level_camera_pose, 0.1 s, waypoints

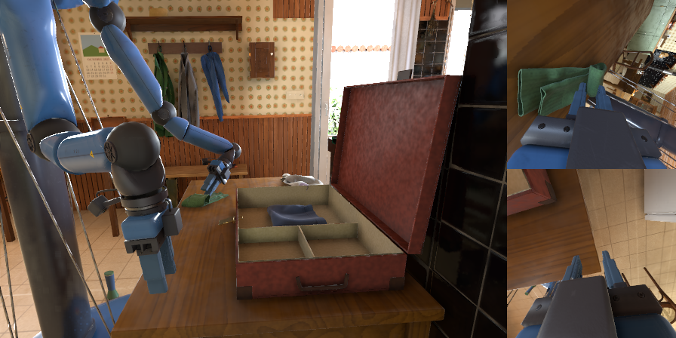R -161 289 418, 9 100 0, 0 0 -100, 40. L -191 345 1044, -42 56 -72, -28 -83 -48, 22. Base. Camera 388, -1 24 97, 100 2 0
R460572354509600500500500400040 L452586511458556428472417452022 B500500500

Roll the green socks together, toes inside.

L452583511465569437467428439050 B500499500
